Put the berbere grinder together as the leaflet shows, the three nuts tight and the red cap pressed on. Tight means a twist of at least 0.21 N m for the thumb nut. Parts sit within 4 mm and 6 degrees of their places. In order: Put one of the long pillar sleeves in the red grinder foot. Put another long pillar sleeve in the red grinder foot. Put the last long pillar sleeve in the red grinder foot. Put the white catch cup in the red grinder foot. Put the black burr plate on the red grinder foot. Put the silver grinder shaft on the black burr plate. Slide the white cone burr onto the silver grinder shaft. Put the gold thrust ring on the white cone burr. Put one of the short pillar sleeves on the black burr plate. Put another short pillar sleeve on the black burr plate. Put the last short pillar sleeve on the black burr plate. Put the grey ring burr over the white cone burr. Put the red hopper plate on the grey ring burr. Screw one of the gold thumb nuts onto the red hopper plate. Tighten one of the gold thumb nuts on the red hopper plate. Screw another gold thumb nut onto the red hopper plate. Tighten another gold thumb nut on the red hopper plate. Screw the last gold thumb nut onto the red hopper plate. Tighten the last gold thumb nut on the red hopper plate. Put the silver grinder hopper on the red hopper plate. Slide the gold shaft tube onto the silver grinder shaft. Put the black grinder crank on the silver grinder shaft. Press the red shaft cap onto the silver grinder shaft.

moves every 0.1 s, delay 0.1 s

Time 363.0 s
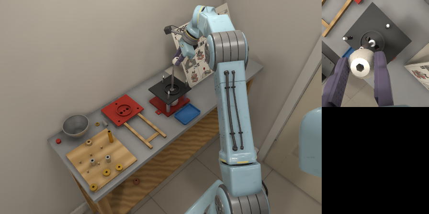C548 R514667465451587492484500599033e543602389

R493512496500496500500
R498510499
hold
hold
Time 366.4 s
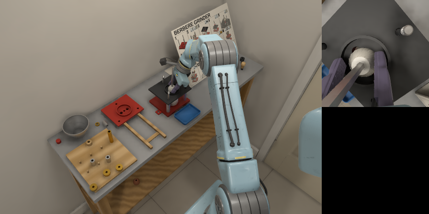C548 R511703463451587489478500598041e541615399

R499471501
R500464501
R500456501
R500454500
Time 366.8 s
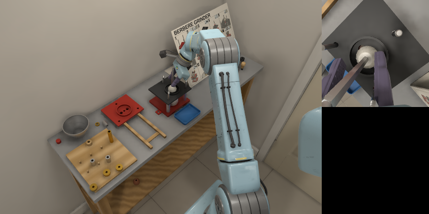C548 R511691463451587489478500598041e541610396

R498454499
R493461497
R477483491499499501500
R462507485
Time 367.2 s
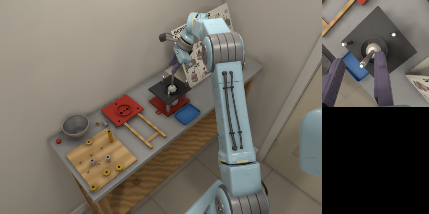C548 R509672463451587489478500598041e541604390

R455521483500500502500
R456523482
R457524482500500501500
R457524483499500501487
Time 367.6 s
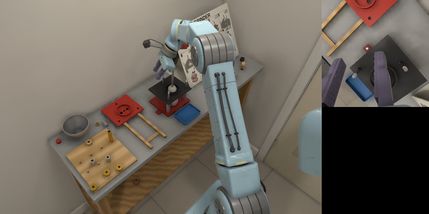C548 R492678456449586489478500597041e532602387

R457525483499500502500
R458526483
R459526483
R458526483500500501500
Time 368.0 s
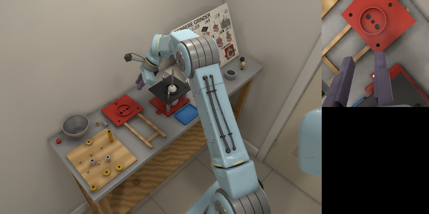C548 R473689448448585488477500597028e523606387

R458527484500499502500
R459527484
R459527483500500501500
R458528482500500501500
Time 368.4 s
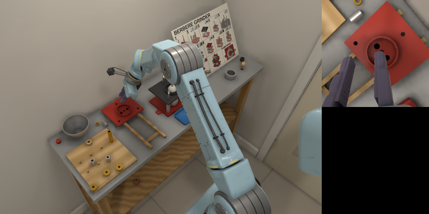C548 R455701441447584487477500597028e512612387

R460528484500500502500e480521503
R461528485
R466526487500500501500
R470524488
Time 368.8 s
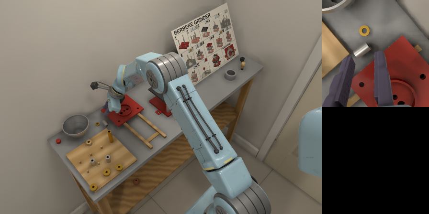C548 R437713433445583487477500597028e502621387

R480519492500500501500
R488514495
R495507498
hold
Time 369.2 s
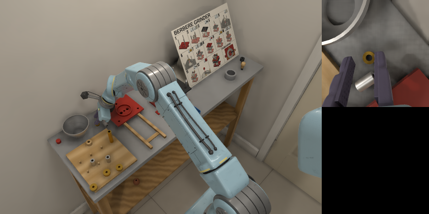C548 R427722430445582487477500597028e496628387

hold
hold
R500506501
R501511500
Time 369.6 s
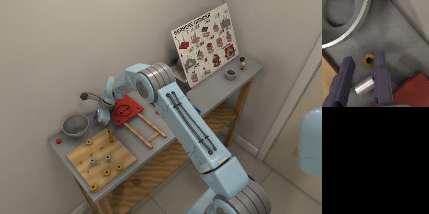C548 R427723429444582487476500597028e496629387

R501512499
R501510498
hold
R500502500
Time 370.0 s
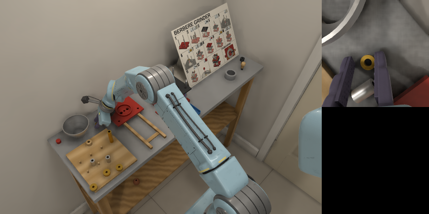C548 R427728429444582487476500597028e496631389

R500500500
R500500500500500500472
hold
hold
hold
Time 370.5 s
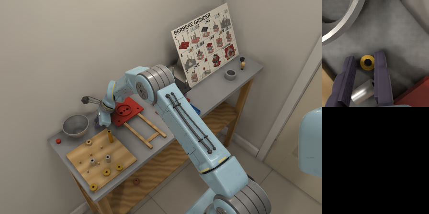C548 R427728429444582487477500597020e496632389

hold
hold
hold
hold
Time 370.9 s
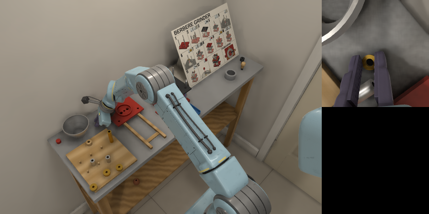C548 R427728429444582487477500597017e496632389

R500490500
R502480501
R513472504500498500500
R525470509500495500500
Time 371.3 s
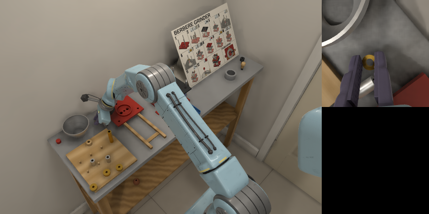C548 R427723429444582487477500597017e496629388

R534468512499494500500
R538469514499493500500
R542469515500492500500
R544470515500492500500
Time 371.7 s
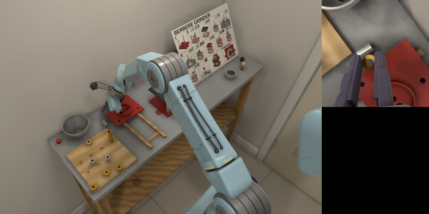C548 R441710434445582482469500595017e506619388

R543470515500492499500
R543471516499492499500
R544471516499492500500
R544472516500492500500
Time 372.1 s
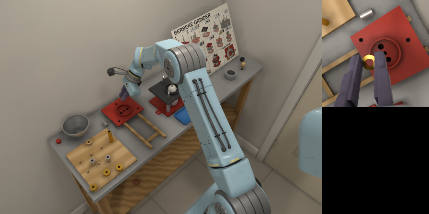C548 R460696441448582476457500591017e518612390

R544471516500492500500
R543473516500492500500
R544473516500492500500
R546473516500492500500
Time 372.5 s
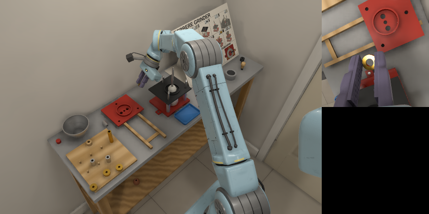C548 R479684448451582470447500585017e528610392

R546474517500492500500
R544476517499492500500
R541480515499492500500
R536485513500493500500
